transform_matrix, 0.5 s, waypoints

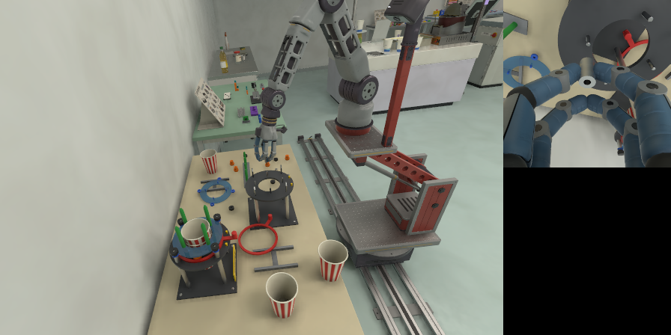R 696 201 260, 24 11 -96, -40 92 1, 9, tips 18 -12 146, 18 13 146, -18 5 144, -18 -6 144. Base. Camera 739 1102 830, 1 -83 -56, -99 6 -11
matrix: -0.885 -0.400 0.238 0.696 -0.384 0.917 0.111 0.201 -0.263 0.006 -0.965 0.260; gripper: 0.009; thumb: 0.018 -0.012 0.146; index: 0.018 0.013 0.146; middle: -0.018 0.005 0.144; ring: -0.018 -0.006 0.144
base: 0.000 0.000 0.000

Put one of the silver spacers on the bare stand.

matrix: -0.900 -0.355 0.254 0.763 -0.342 0.935 0.097 0.199 -0.272 0.001 -0.962 0.249; gripper: 0.000; thumb: 0.018 0.003 0.139; index: 0.018 -0.009 0.137; middle: -0.018 -0.009 0.137; ring: -0.018 0.007 0.137
